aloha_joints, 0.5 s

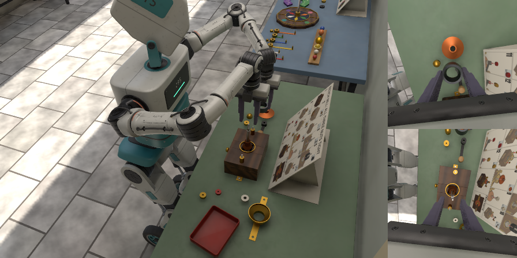R joints 110 9 -88 84 -71 97 -14, 429 11 243, 0 0 -100, 100 1 0, 44. L joints 114 55 -117 112 100 -79 -37, 425 262 108, 0 0 -100, 100 1 0, 54. Torso joints 326. Base. Camera 650 -856 1093, -33 62 -71, 92 39 -8
[1.995, 0.957, -2.042, 1.949, 1.752, -1.374, -0.645, 0.42, 1.920, 0.165, -1.530, 1.469, -1.238, 1.701, -0.252, 0.34, 0.326, 0.000, 0.000, 0.000]

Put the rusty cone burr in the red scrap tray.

[1.997, 0.956, -2.041, 1.949, 1.754, -1.377, -0.643, 0.34, 1.820, 0.185, -1.597, 1.554, -1.329, 1.595, -0.216, 0.34, 0.326, 0.000, 0.000, 0.000]
